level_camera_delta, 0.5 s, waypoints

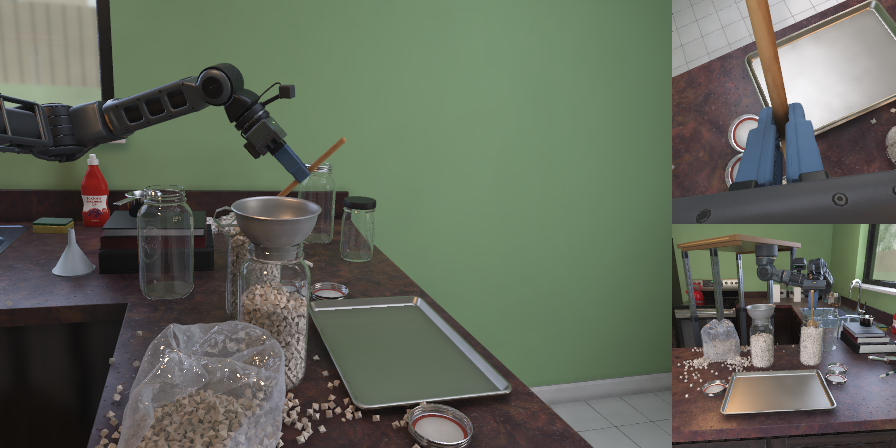R -57 169 993, 71 71 -1, -1 -1 -100, 10. Camera 472, 2 26 97, 100 -6 0

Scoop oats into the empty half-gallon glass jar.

R548499499501500532490
